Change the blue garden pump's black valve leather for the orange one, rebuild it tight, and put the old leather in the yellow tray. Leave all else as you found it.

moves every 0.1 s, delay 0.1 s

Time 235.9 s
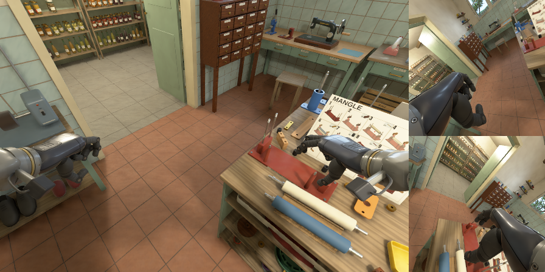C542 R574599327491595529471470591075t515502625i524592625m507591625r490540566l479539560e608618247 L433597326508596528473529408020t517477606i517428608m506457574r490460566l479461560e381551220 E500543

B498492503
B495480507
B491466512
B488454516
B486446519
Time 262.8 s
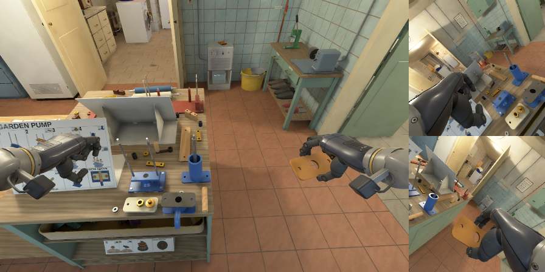C542 R574598328490595528471470591052t515511625i524578625m506578625r490543556l478541551e608618248 L432597326508596528473529408020t517477606i517428608m506457574r490460566l479461560e380551220 E500543

B505548500
B506555500
B506559500
B506561500
B506561500
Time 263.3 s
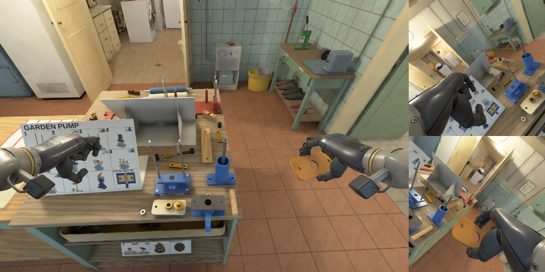C542 R574598328491596528470470591052t515511625i524578625m506578625r490543556l478541551e613617247 L433597326508596528473529408020t517477606i517428608m506457574r490460566l479461560e385551220 E500543

B506559500
B506555500
B506549500
B505541500
B503532499
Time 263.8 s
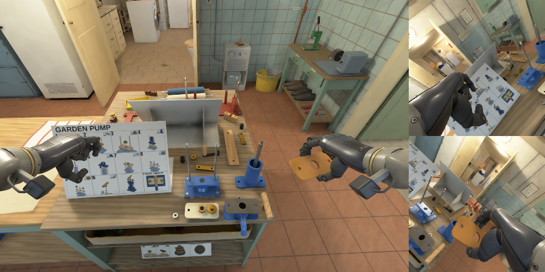C542 R575598328491596528470470591052t515512625i524578625m506578625r490543556l478541551e613618247 L433597326509596528473530408020t517477606i517428608m506457574r490460566l479461560e385551220 E500543

B502521499
B501509500
hold
hold
hold
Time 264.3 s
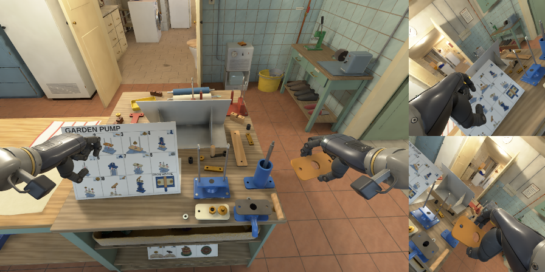C542 R575598328491595528471470591052t515511625i524578625m506578625r490543556l478541551e610618247 L433597326508596528473530408020t517477606i517428608m506457574r490460566l479461560e382550220 E500543

hold
hold
Rt503532493i498484498
hold
hold
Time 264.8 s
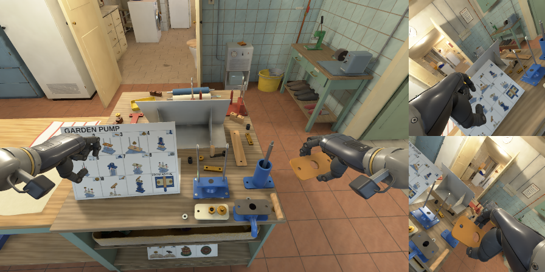C542 R574598328491596528470470591052t515511625i523578625m506578625r490543556l478541551e610618247 L433597326508596528473529408020t517477606i517428608m506457574r490460566l479461560e382551220 E500543

hold
B496494503
B489482507
B482472511
B480470512
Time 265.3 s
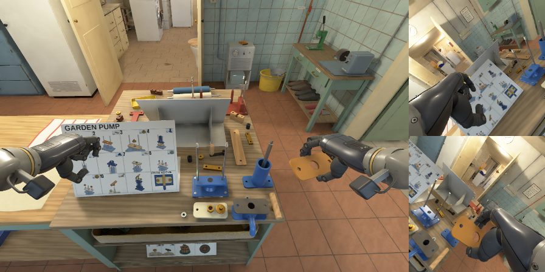C543 R575598327491596528470471591052t515511625i523579626m506578625r490543556l478541551e611617246 L434598325509596528473529408020t517477606i517428608m506457574r490460566l479461560e383550220 E500543

B485476509
B493489504
hold
hold
hold
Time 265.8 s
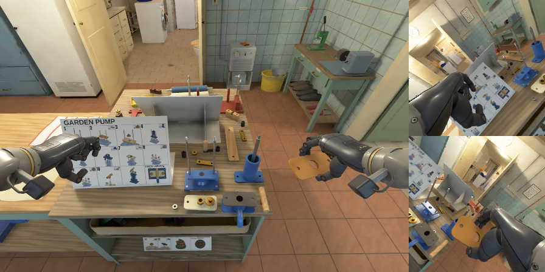C542 R573598328490595528470470591052t515511625i523579626m506578625r490543556l478541551e608618248 L432597326508596529473530408020t517477606i517428608m506457574r490460566l479461560e380551220 E500543

hold
hold
hold
hold
Rt501532493
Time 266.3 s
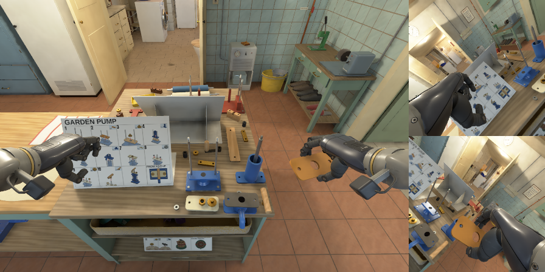C542 R574598328491595528471470591052t515511625i523579626m506578625r490543556l478541551e608618248 L433597326508596528473530408020t517477606i517428608m506457574r490460566l479461560e381551220 E500543

hold
R496499500 L501500500
R486500504499502499500 L510500502500500499500
R473501511497504498500 L519500507499500498500
R462502519495506497500 L525502513499500496500
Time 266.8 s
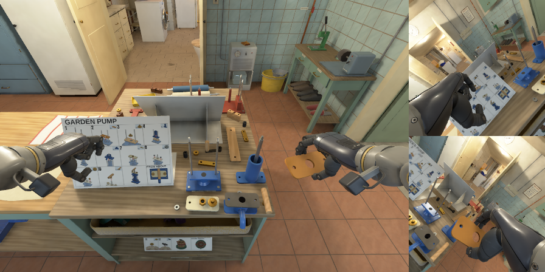C542 R572598329492596528471471591052t515511624i523578626m506578625r490543556l478541551e610617250 L435597327509596528473530408020t517477606i517428608m506457574r490460566l479461560e381550222 E500543

R456502523495507496500 L528503517499500495500
R453503522495508496500 L528503516499500496500e495503539
R451504520495508496500 L525501511499500497500e498504535
R450505518495507496500 L519500506500500497500e499503523
R450505517495507496500 L513499503e500503516
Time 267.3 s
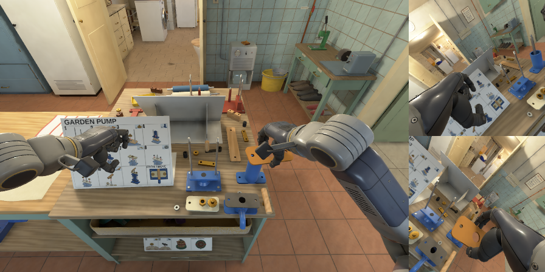C543 R546601340503599517483484597052t515511624i523578626m506578625r490543556l478541551e608604280 L450599335516595526475529408020t517477606i517428608m506457574r490460566l479461560e378551241 E500543

R450505519495508496500 L507499501500501499500e500501509
R450505522495507496500 Le500502504
R450504522494507496500
R451504523495507497500e450479530
R457506528497505498500
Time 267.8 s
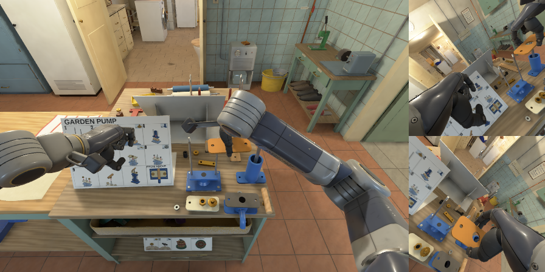C543 R519603352512599505497496600052t515511624i523578626m506578625r490543556l478541551e584591306 L453599336518595525475529408020t517477606i517428608m506457574r490460566l479461560e378552245 E500543

R465508533499502499500 L501499498
R473507532
R481507527
R490510517
R496512508
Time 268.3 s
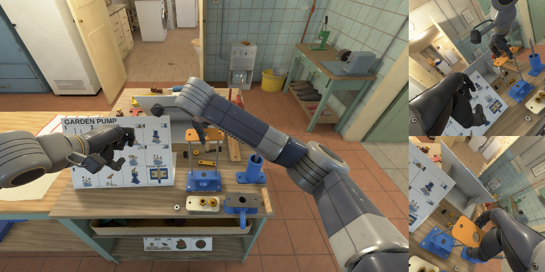C543 R502608368514599502500498600052t515511624i523578626m506578625r490543556l478541551e565585313 L453599336518595525475529408020t517477606i517428608m506457574r490460566l479461560e379552245 E500543

R500507502
hold
hold
R501500499
hold
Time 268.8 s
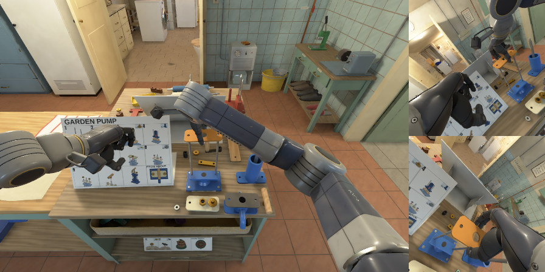C543 R502610369514599503500498600052t515511624i523578626m506578625r490543556l478541551e564586313 L453599336518595525475529408020t517477606i517428608m506457574r490460566l479461560e379552245 E500543

hold
R502499499 L502499499
R503500499
hold
hold
R501499498
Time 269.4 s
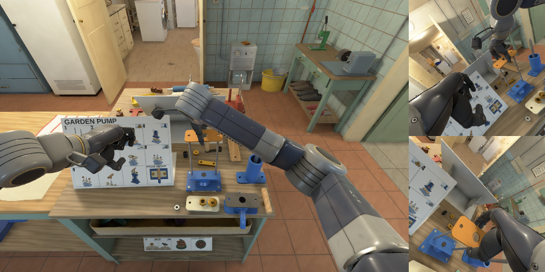C543 R502611369514599503500497600052t515511624i523578626m506578625r490543556l478541551e564586313 L453598336518595525475529408020t517477606i517428608m506457574r490460566l479461560e379552245 E500543

R501499498500500501500
R501500498500500503500
R502500498500499503500
R503501499500499503500
R503501499500500503500
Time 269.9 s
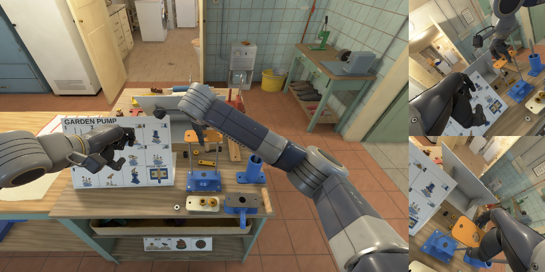C543 R502611369510599503499497600052t515511624i523578626m506578625r490543556l478541551e566587313 L453598336518595525475529408020t517477606i517428608m506457574r490460566l479461560e379552245 E500543

R503500498500500503500
Re504498500
hold
hold
Rt500532493i500484497m500485496
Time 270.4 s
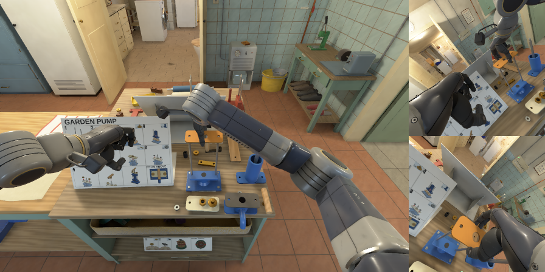C543 R502611369507600502499498600052t515511624i523578626m506578625r490543556l478541551e568588312 L453599336518595525475529408020t517477606i517428608m506457574r490460566l479461560e379552245 E500543

hold
R501500499
R501500499499499500500
R501501499
R500500499t504532493
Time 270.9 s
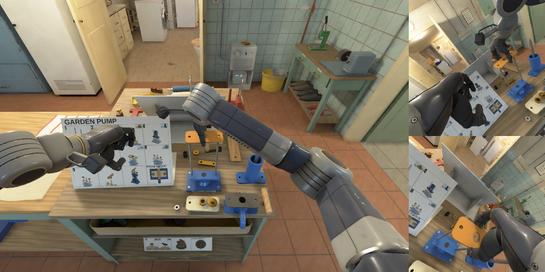C543 R502612369507600502498499600052t512511624i524578625m507579625r490543556l478541551e568588312 L453599336518595525475529408020t517477606i517428608m506457574r490460566l479461560e379552245 E500543

R500501498
hold
R502501498
R502501497t505532493i498485497
R503502497
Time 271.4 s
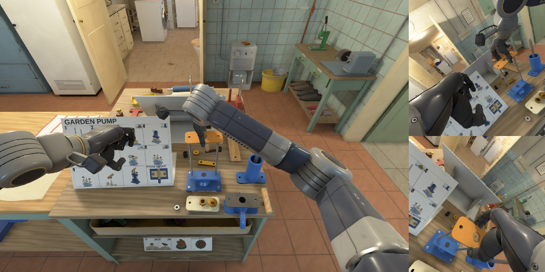C543 R502612369507600502498498600052t513511624i524578625m507579625r490543556l478541551e568588312 L453599336518595525475529408020t517477606i517428608m506457574r490460566l479461560e379552245 E500543

R503502498
R503500499
R503501500
hold
R502501501 L502499499
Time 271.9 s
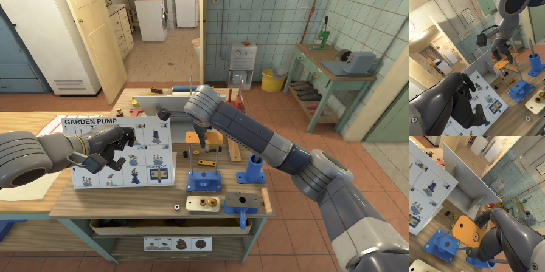C543 R503613369507600502498499600052t516512624i524579625m507579625r490543556l478541551e569589312 L453599336518595525475529408020t517477606i517428608m506457574r490460566l479461560e379552245 E500543

R501501500
R500501499
R500501498
R500501498
hold
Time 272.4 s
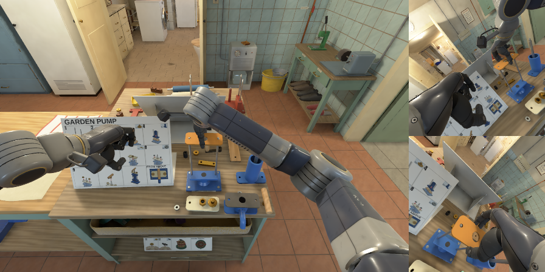C543 R503614369507600501498499600052t516512624i524579625m507579625r490543556l478541551e568589311 L453599336518595525475529408020t517477606i517428608m506457574r490460566l479461560e379552245 E500543

hold
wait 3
R501498499
hold
hold
hold
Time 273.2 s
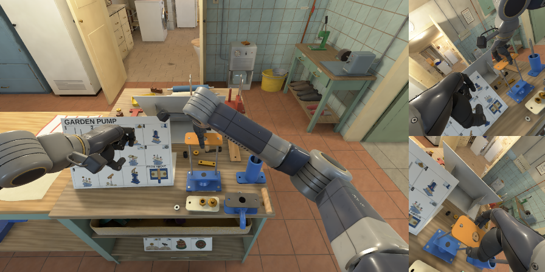C543 R502614369507600502498499600052t516512624i524579625m507579625r490543556l478541551e568589311 L453599336518595525475529408020t517477606i517428608m506457574r490460566l479461560e379552245 E500543

R501504498500500499500
R501508498499499498500
R500507499
R500503499
hold
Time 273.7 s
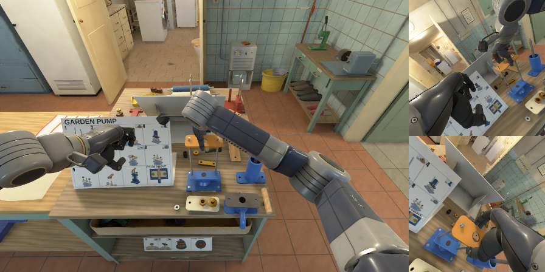C543 R502617369509600501497500600052t516512624i524579625m507579625r490543556l478541551e567590311 L453599336518595525475529408020t517477606i517428608m506457574r490460566l479461560e379552245 E500543

R501500498t501532493
R501501498
R501501498
R502501497
hold
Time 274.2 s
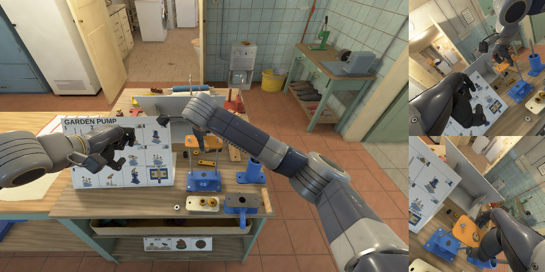C543 R502617368509600501497499600052t516512624i524579625m507579625r490543556l478541551e567591311 L453599336518595525475529408020t517477606i517428608m506457574r490460566l479461560e379552245 E500543

R503501499
R504501499
R503501500
hold
R501501500
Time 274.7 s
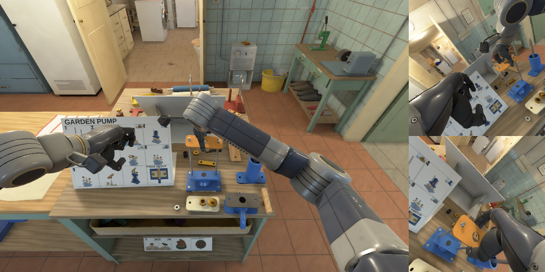C543 R503618369509600501497500600052t516512624i524579625m507579625r490543556l478541551e568591311 L453599336518595526475530408020t517477606i517428608m506457574r490460566l479461560e379552245 E500543

hold
R501501499
hold
R501500498
hold
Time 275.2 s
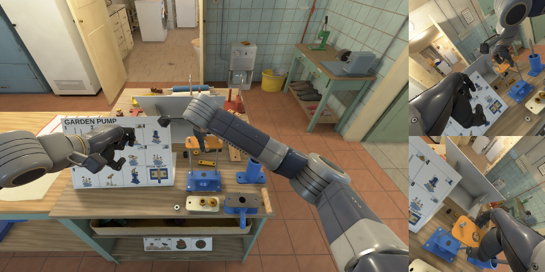C543 R503618369509600501497500600052t516512624i524579625m507579625r490543556l478541551e568591311 L453599336518595525475529408020t517477606i517428608m506457574r490460566l479461560e379552245 E500543

hold
hold
R501500499
R501501499
R501506499
R501513499
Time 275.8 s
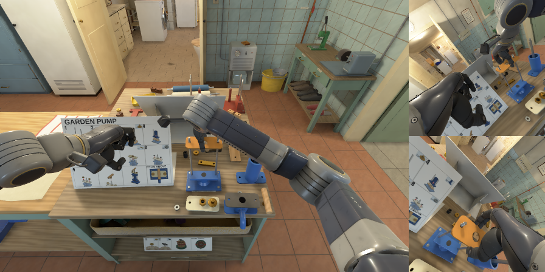C543 R503619369509600501497500600052t515512624i524579625m507579625r490543556l478541551e568591311 L453599336518595525475529408020t517477606i517428608m506457574r490460566l479461560e379552245 E500543

R501518499
R501519499
R501519499
R501519499
R501519498
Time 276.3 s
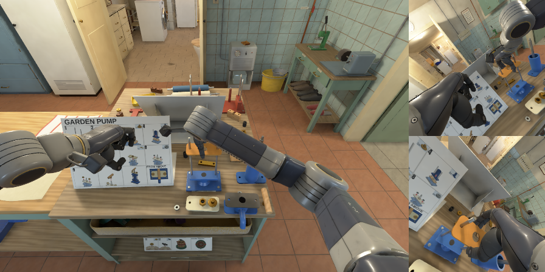C543 R502628369509600501497500600052t515512624i524579625m507579625r490543556l478541551e568596308 L453599336518595525475529408020t517477606i517428608m506457574r490460566l479461560e379552245 E500543

R501519498
R501519499
R501519499
R501519499
R501519498
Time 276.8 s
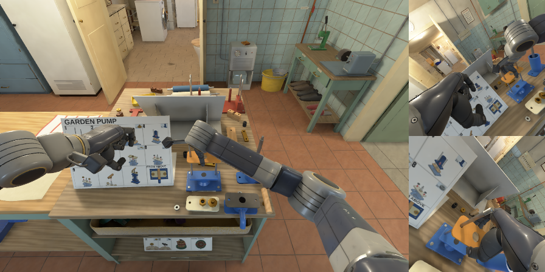C543 R502639369509600501497500600052t515512624i524579625m507579625r490543556l478541551e568602306 L453599336518595525475529408020t517477606i517428608m506457574r490460566l479461560e379552245 E500543

R501519499500500500500
R501519499
R501519499
R501519498
R501519498
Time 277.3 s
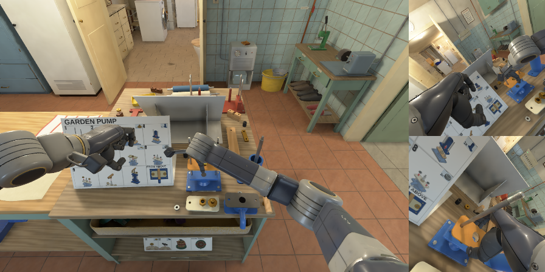C543 R502650369509600500497500600052t515512624i524579625m507579625r490543556l478541551e568606303 L453599336518595525475529408020t517477606i517428608m506457574r490460566l479461560e379552245 E500543

R501519499
R502519499
R501518499
R501518499
R501517499
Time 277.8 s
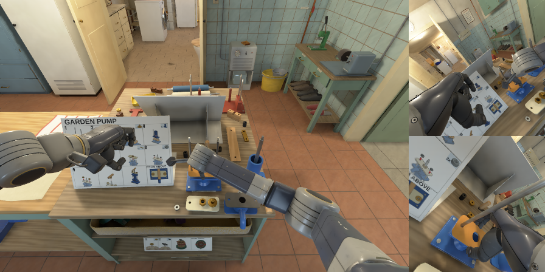C543 R503661369509600500497500600052t515512624i524579625m507579625r490543556l478541551e567610300 L453599336518595525475529408020t517477606i517428608m506457574r490460566l479461560e379552245 E500543

R501513498
hold
hold
Rt501524496i499488498m499488497
Rt500508500i500496500m500496500
Rt500499500i500501500m500501500
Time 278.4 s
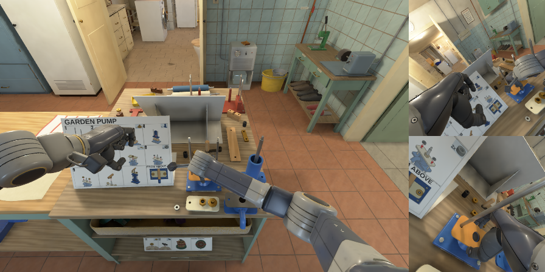C543 R503666369509600501497500600052t515512624i524579625m507579625r490543556l478541551e566612299 L453599336518595525475529408020t517477606i517428608m506457574r490460566l479461560e379552245 E500543

Rt500498500i500502500m500502500
Rt500497500i500503500m500503500
R501500499t500496500i500504500m500504500
Rt500490500i500512500m500511500r500499502l500500503
Rt500493500i500509500m500509500r500498506l500499503
Rt500496500r500499504l501498506
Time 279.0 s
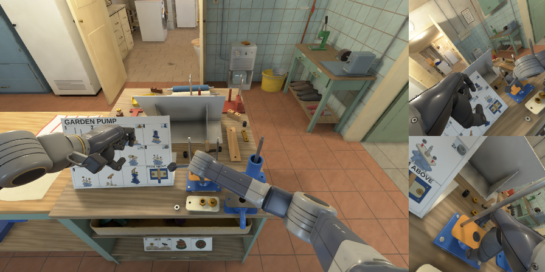C543 R503666368509600500497500600065t515506624i524586625m506585625r490543557l478541551e566612299 L453599336518595525475529408020t517477606i517428608m506457574r490460566l479461560e379552245 E500543

Rl500499504
R501497499t500501500r500498503l500500503
R502489499r500498504l500500502
R502480498
R501476494
